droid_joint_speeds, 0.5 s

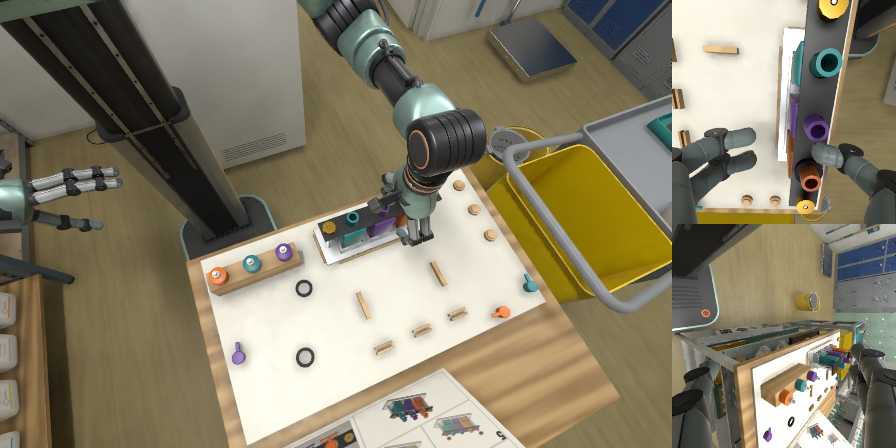R joints -42 8 136 55 -90 -83, 188 -75 196, -3 76 -65, 1 65 76, 126, tips 0 -75 146, 12 74 147, -12 74 147. L joints 2 36 102 37 -103 4, 419 405 163, -2 0 -100, -100 6 2, 48, tips 0 33 129, 12 -32 131, -12 -32 131. Torso joints 945. Base. Camera 568 173 692, -32 21 -92, 43 90 5

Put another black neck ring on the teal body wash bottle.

[0.00, 0.00, 0.00, 0.00, 0.00, 0.00, 0.00, 0.000, 0.000, 0.000, 0.000, 0.000, 0.000, 0.000, 0.000, 0.000, 0.31, -0.78, -0.36, -0.81, -0.01, -0.22, 0.61, 0.000, 0.000, 0.000, 0.000, 0.000, 0.000, 0.000, 0.000, 0.000, 0.000, 0.000, 0.000, 0.000]
